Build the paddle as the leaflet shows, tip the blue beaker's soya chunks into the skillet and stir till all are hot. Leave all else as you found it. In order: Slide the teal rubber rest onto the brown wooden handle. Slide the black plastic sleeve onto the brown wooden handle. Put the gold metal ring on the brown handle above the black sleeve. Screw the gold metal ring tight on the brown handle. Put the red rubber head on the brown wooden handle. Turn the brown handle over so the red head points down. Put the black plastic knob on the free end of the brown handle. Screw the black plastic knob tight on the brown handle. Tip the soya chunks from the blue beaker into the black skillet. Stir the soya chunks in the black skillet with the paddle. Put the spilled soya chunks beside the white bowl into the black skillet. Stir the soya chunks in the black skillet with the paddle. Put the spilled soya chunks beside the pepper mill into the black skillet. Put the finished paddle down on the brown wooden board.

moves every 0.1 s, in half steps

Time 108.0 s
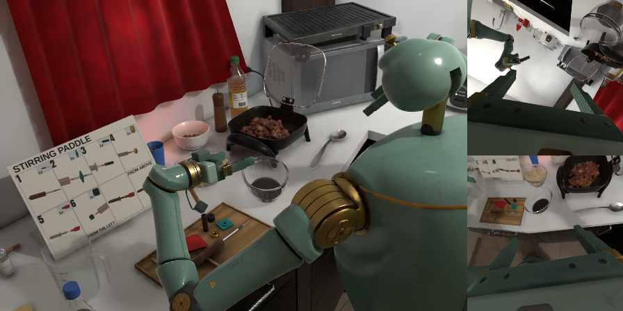C530 R581637541437573526541503591110e672641541 L490649503579512561439528574110e464673406

hold
B500502502
B498508509
R498498498 L498500498 B497516518
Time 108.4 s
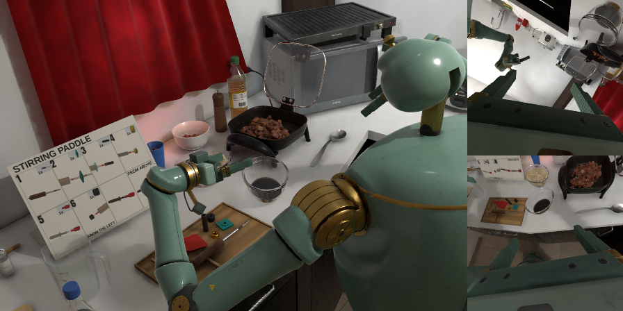C530 R578637540436573525539503592110e670641541 L487649500577513562437528573110e463673404

B495523527
B493530534
B492536541
B491540547
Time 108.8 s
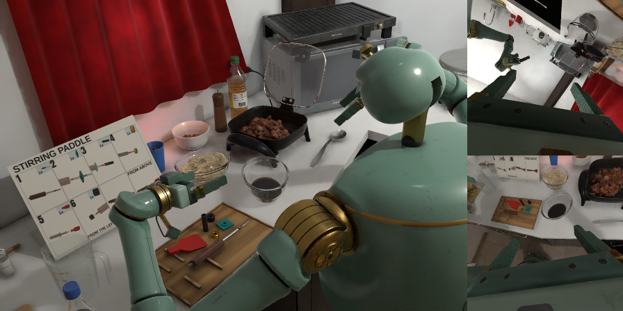C530 R555637529434573518529503596110e649641541 L469649479570512570430528566110e457673384

B490544551
B489547553
B489547554
B489547553
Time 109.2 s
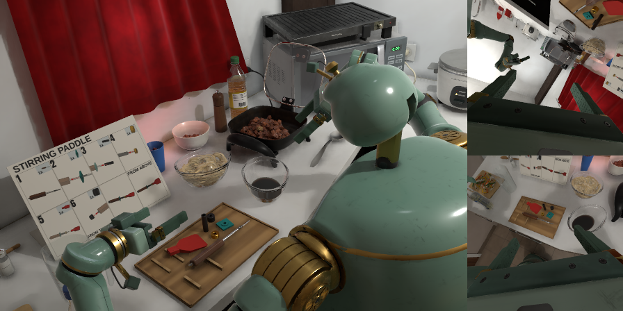C530 R524637509432573507513503599110e615641536 L447649446558512580420528553110e451673351

B490545551
B490541547
B491536542
B493531535
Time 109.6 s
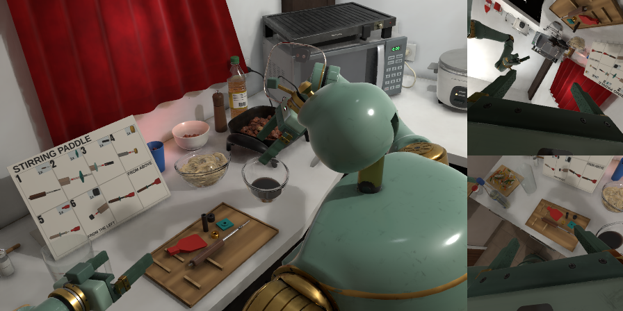C530 R501637488432573498500502600110e586641527 L433649415547512588414528542110e450673320

B495524527
B497516519
B499509510
hold
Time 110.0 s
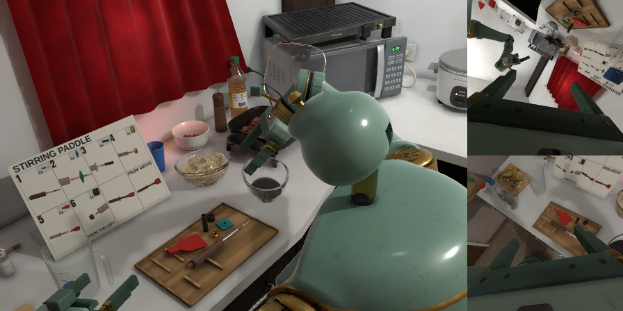C530 R493637480432573495495502600110e574641522 L429649404542512590412528538110e451673307

hold
hold
hold
R498502502500502500496 L502502504500500502495
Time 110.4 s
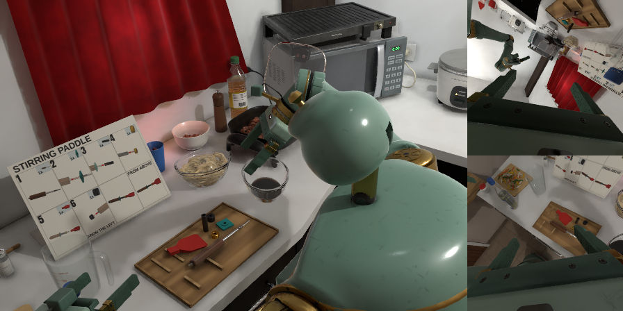C530 R493637480432573495495503600109e574641522 L429649404542512590412527538110e450673307

R490518524498508496500 L512510528494504506500
R483536548496516492494 L523522558488508512491
R475554566496522490500 L527530580484512518500
R471562573496526490494 L530536585482514520495
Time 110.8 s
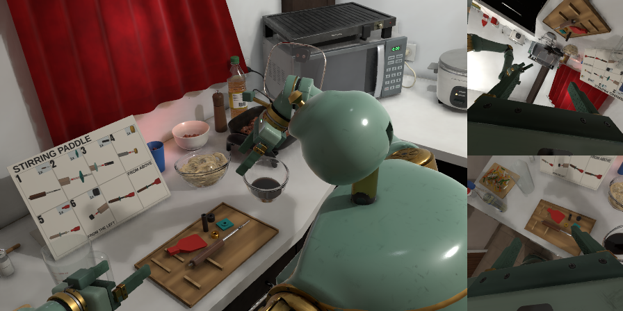C530 R489646492436577501508505600094e575645522 L435654418547525585412522543092e445671314

R473558566496526492500 L527534576484510518500
R479552554498524492495 L523530564486508516494
R483552548500522492500 L525532564486508516500
R483554546500524492495 L525538570486510518495e477502570
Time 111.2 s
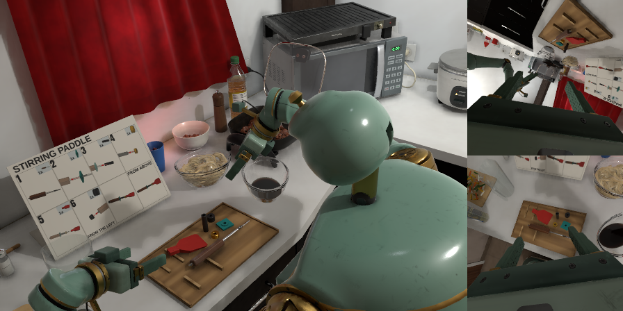C530 R484658504443581510526506596084e575650521 L440662433549539578413516547081e438670327

R483554542498524494500 L523538566486510516500e481502568
R485556538500522494493 L521534560488508514494
R487558534502524494500 L521538562488508516500
R489560530502526494495e486532490 L523544568486510518496
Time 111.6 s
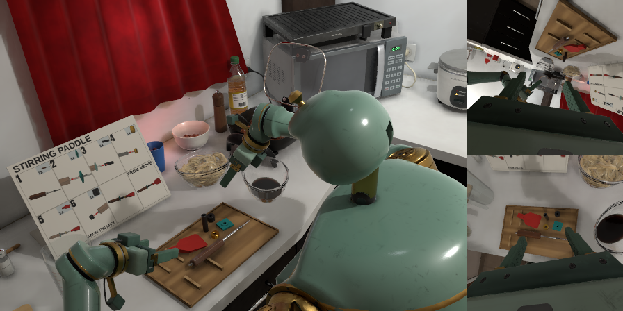C530 R481669511448584518540506591077e573655519 L445669445550550571415511552075e434670341

R490558526500524496500 L523544564486510516500
R492556522500522496494 L521540558488508514493
R492556516502524496500 L521542560488508514500
R494562512504526498494 L523550564486508516496
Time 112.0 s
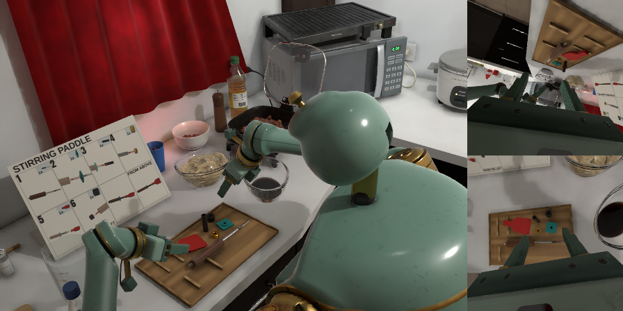C530 R479684516456586528558503581060e571661517 L450680460548563560419506558060e433669356

R496560510504524498500 L521550562488508516500
R498554508502524498493 L519546558488508514494
R498560500504526500500 L519548558488508516500
R500570496506528502495 L521554562488508516494
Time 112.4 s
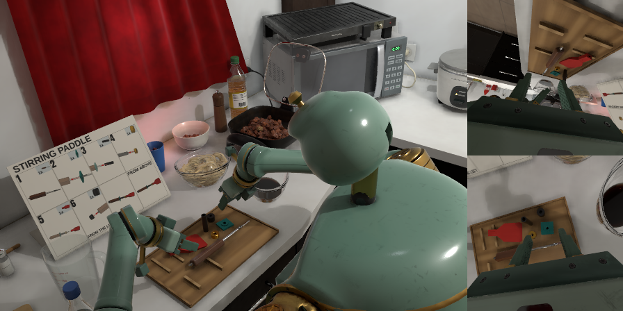C530 R478695517463585536571501570053e568667514 L454690471545573552422503562054e435666372

R502562496504526502500 L523562568486510516500
R502548496504522502500 L525566572486510518496
R502526496502512500500 L523558564488508516500
R502508498 L517544548490506514500
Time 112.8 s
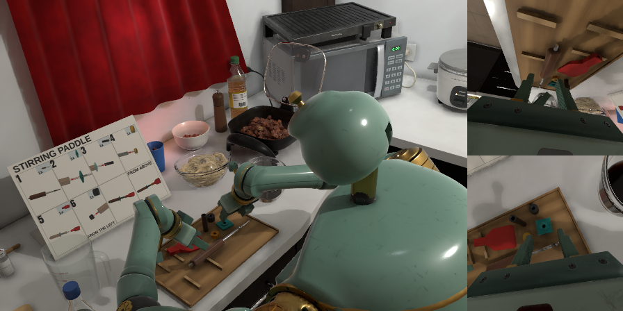C530 R479706517468584544581500558048e566673511 L460704486539583540427501569044e442663390

L508524524
hold
hold
hold
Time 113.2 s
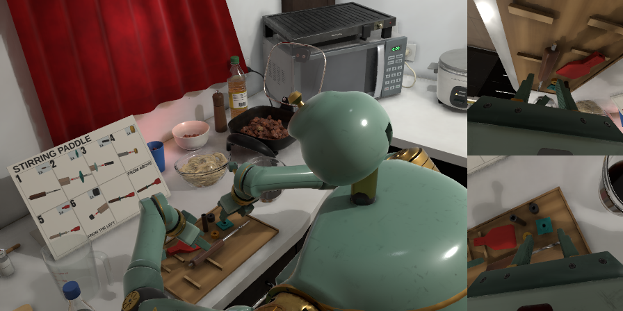C530 R479706517468584544581500558048e566673511 L460706488537584539428500569044e445662394

hold
hold
R488522512 L510522512
R476544522 L520546524500502500500
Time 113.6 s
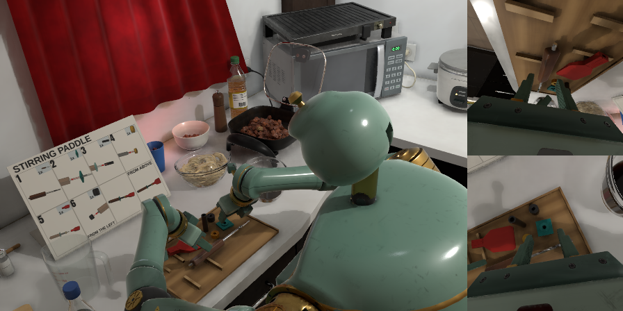C530 R477709518468584544581500558048e566673510 L462710490537584539428500569044e446663395

R478546524 L520548526
R484536520 L516538520
R488530516 L514532514
R490528514 L514528512
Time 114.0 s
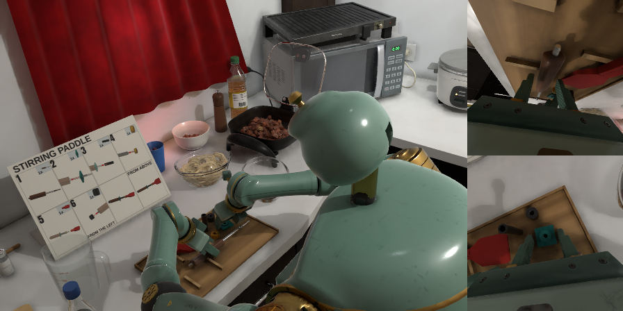C530 R473717523469584544581500558048e564675509 L465718494537584539428500570044e453665401

R494518510 L508516508
hold
hold
R500498498500498500460 L500498498500500500460
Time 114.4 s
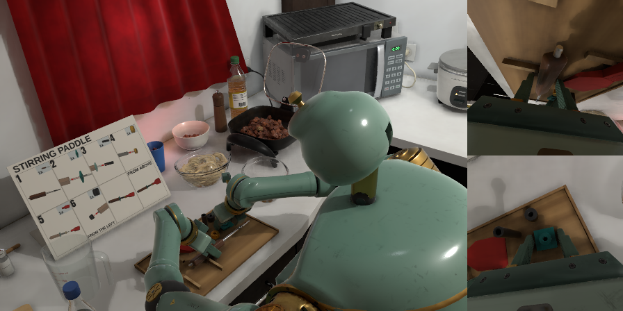C530 R473719524468584544581500559048e563676508 L466720495537584539428500570044e454666402

R500498500500500500460 L502500500500500500460
R500500500500500500460 L502500500500500500462
R500500500500500500490
R500500498500500500490
R502500500500500500490
L500500500
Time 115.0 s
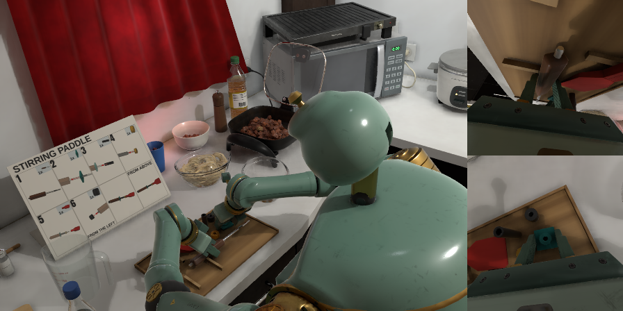C530 R473719524468584544581500559039e563676508 L466720495537584539428500570032e454666402

hold
R500500500
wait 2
R504478504
R510456510 L500498500
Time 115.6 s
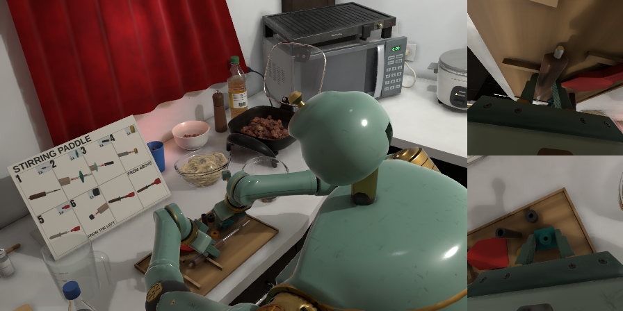C530 R473716524468584544581500559039e563675509 L466720495537584538428500570032e454666402

R516446516 L502486498498500502500e500498500
R522448522 L508474494494500504500
R522452524 L522478482492500508500
R520464520 L530492471490500510500
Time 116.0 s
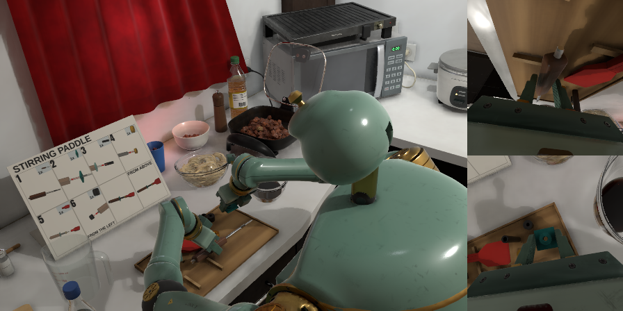C530 R478706529468584544581500559039e567670512 L469716492533588535428499570032e453665401

R512480512 L524506474492500506500
L514510486494500502500
L506508494
L502502498498500500524
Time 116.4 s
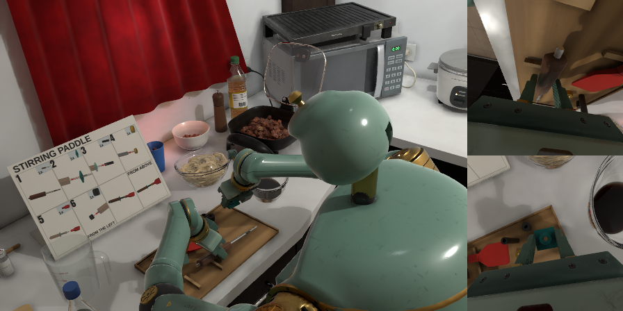C530 R479704530468584544581500559039e568669513 L471718490531590532428500569032e452666400

L502502498500500500500
hold
L500498500
hold
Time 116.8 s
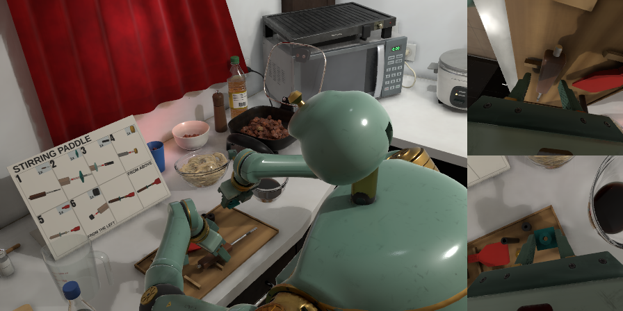C530 R479704530468584544581500559039e568669513 L471718489531590532428500569056e452666399

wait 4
R500498498
L500498498
hold
R502498498
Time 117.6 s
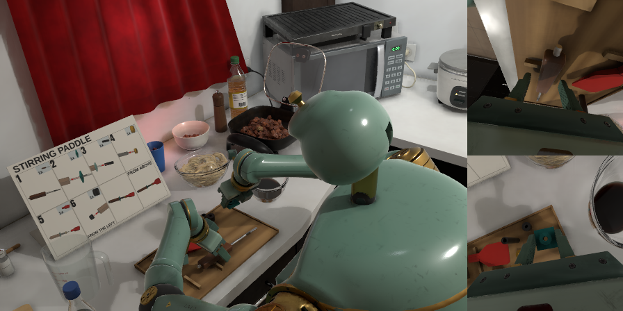C530 R478704530468584544581500559039e568669513 L471718489531589532428500570056e452666399

hold
L502500500500500500494
L506506504498500502500
L508512508
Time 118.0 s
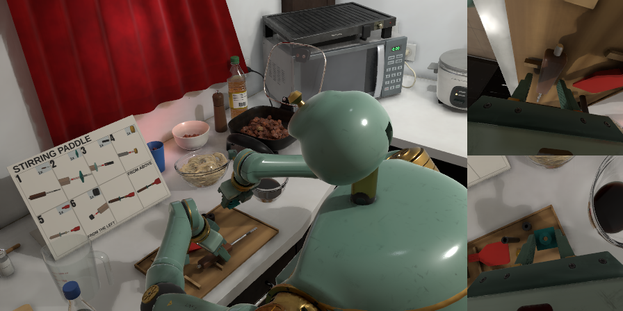C530 R479704530468584544581500559039e568669513 L472719490531590531428500570050e452666400

L506508506
L504504502500500502500
hold
L500498498500500500460
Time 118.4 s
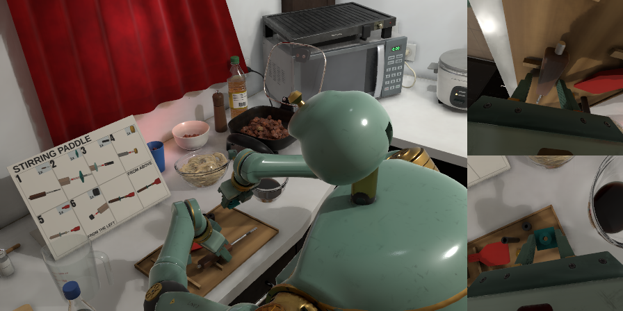C530 R479704530468584544581500559039e568669513 L473720491530590531428500570050e454666401

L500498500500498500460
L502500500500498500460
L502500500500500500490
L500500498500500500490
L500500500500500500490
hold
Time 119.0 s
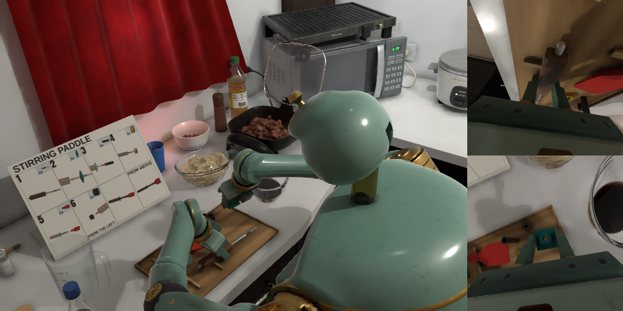C530 R479704530468584544581500559039e568669513 L473720491530590531428500569026e454666401

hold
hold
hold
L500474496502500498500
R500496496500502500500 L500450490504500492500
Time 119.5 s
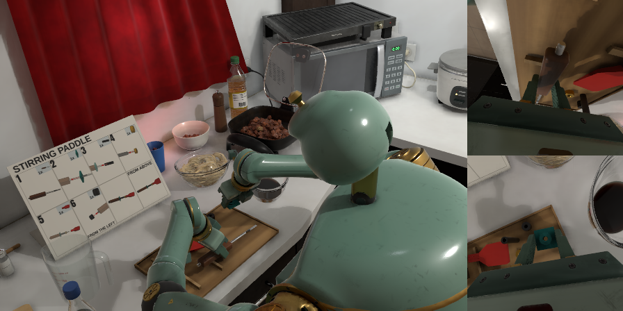C530 R479704530468584544581500559039e568669513 L472716490531590532427500569026e453665401

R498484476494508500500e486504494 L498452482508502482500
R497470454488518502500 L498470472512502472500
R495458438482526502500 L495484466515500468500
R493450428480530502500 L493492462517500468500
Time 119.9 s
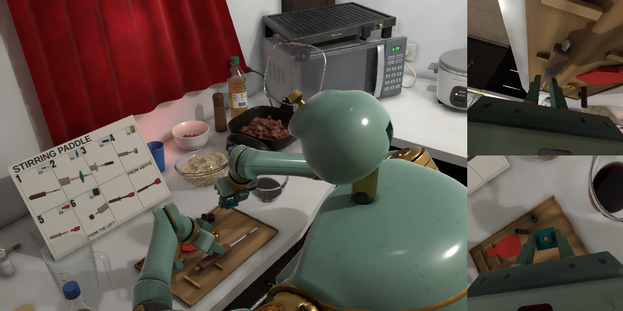C530 R478698521472587540587506549039e564669512 L472711485546580538428508569019e447668392

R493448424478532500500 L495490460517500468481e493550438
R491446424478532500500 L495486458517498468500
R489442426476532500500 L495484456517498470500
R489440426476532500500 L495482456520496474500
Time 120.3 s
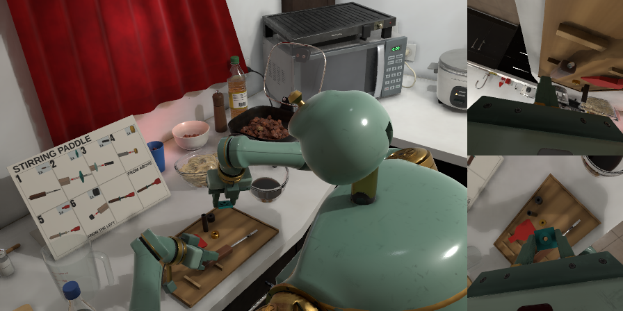C530 R475685504479593531596514522039e552660513 L470707475563560549430516570000e446678378

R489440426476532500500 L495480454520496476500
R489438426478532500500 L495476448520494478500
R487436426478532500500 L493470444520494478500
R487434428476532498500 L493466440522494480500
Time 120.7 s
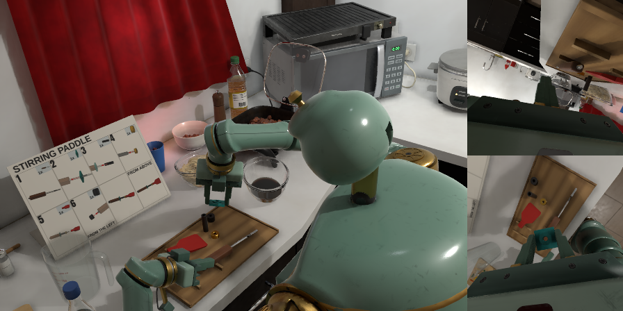C530 R472672488485597520599516497039e542643513 L469702464569541560430517569000e446686363

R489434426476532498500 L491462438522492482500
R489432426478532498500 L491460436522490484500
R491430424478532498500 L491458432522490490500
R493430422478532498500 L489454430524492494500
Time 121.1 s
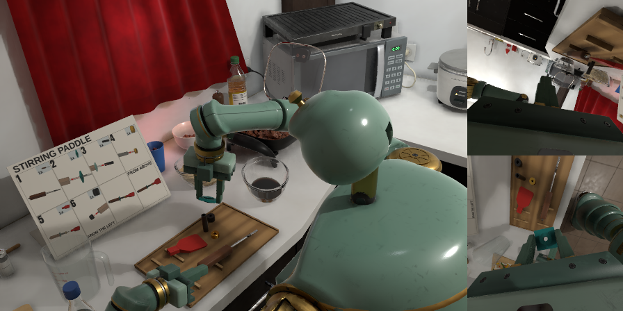C530 R470658472489599508595513471039e535627510 L466693450567524570426513566000e450690345

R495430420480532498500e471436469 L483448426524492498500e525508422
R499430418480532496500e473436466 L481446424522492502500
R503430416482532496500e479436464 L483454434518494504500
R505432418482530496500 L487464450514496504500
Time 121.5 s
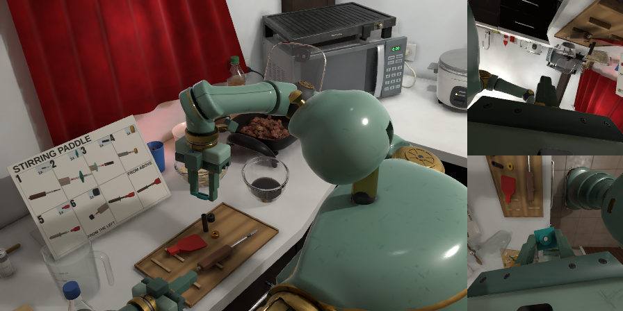C530 R470643455492600497585505448039e529612502 L462683435562514577422502563000e454690329

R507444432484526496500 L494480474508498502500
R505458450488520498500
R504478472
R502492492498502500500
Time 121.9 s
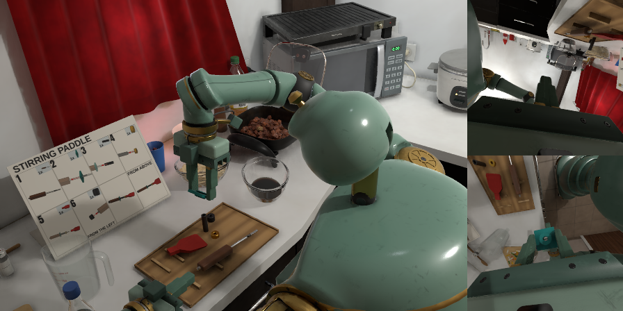C530 R471636445492599491578500438039e527604497 L461681434562512578422500562000e454690326

hold
hold
hold
L502510520492500508514
